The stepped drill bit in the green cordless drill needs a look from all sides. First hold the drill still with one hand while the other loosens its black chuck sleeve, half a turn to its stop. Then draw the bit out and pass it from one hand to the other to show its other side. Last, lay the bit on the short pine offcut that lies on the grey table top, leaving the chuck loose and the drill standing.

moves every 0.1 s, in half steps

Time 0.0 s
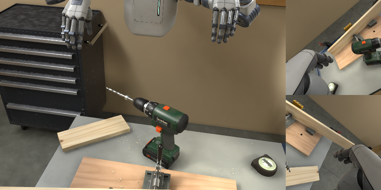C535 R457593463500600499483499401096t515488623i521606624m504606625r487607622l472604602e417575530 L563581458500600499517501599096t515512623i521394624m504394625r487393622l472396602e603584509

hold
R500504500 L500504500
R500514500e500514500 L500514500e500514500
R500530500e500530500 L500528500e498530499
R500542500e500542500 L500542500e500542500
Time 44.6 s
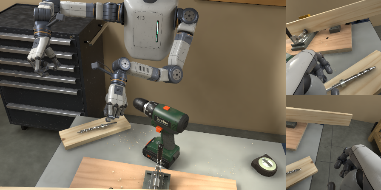C535 R424631468538591483458500409017t517525606i517570607m506544574r490541566l478539559e401601565 L475669453467589470475523594018t516476606i517431607m506456574r490460566l479461559e542659518

L557462569482504501500e566530517
L562462573482504501500
L559464570484506500500t500499500
L556466565484506500500
L544472551487504500500
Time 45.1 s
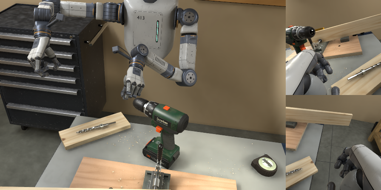C535 R424631468538591483458500409017t517525606i517570607m506544574r490541566l478539559e401601565 L490658471465583456479538590016t517475606i517431607m506456574r490460566l479461559e559666524

L531482535490502500500
L516492518
hold
hold
hold
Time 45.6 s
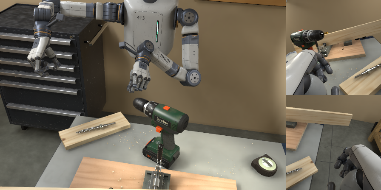C535 R424631468538591483458500409017t517525606i517570607m506544574r490541566l478539559e401601565 L495656476464581453479542588016t517474606i517431607m506456574r490460566l479461559e563667525

hold
hold
hold
hold
hold
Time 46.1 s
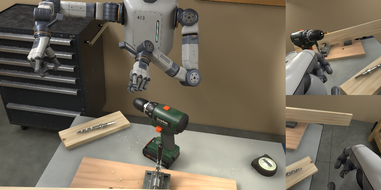C535 R424631468538591483458500409017t517525606i517570607m506544574r490541566l478539559e401601565 L495656476465581453479542588016t517474606i517431607m506456574r490460566l479461559e563667525

hold
hold
hold
hold
hold
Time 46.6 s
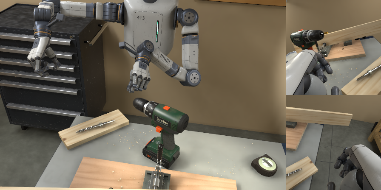C535 R424631468538591483458500409017t517525606i517570607m506544574r490541566l478539559e401601565 L495656476464581453479542588016t517474606i517431607m506456574r490460566l479461559e563667525

hold
hold
hold
hold
hold
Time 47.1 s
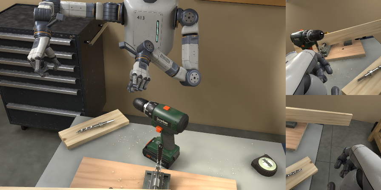C535 R424631468538591483458500409017t517525606i517570607m506544574r490541566l478539559e401601565 L495656476464581453479542588016t517474606i517431607m506456574r490460566l479461559e563667525

hold
hold
hold
hold
hold
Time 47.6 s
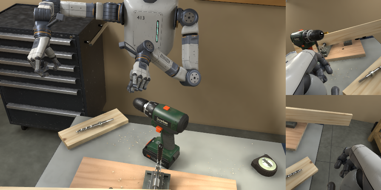C535 R424631468538591483458500409017t517525606i517570607m506544574r490541566l478539559e401601565 L495656476464581453479542588016t517474606i517431607m506456574r490460566l479461559e563667525

hold
hold
hold
hold
hold
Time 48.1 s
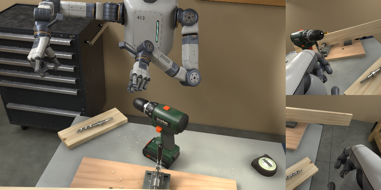C535 R424631468538591483458500409017t517525606i517570607m506544574r490541566l478539559e401601565 L495656476464581453479542588016t517474606i517431607m506456574r490460566l479461559e563667525

hold
hold
hold
hold
hold
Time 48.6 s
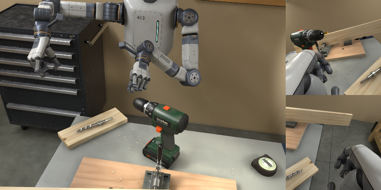C535 R424631468538591483458500409017t517525606i517570607m506544574r490541566l478539559e401601565 L495656476464581453479542588016t517474606i517431607m506456574r490460566l479461559e563667525

hold
hold
hold
hold
hold
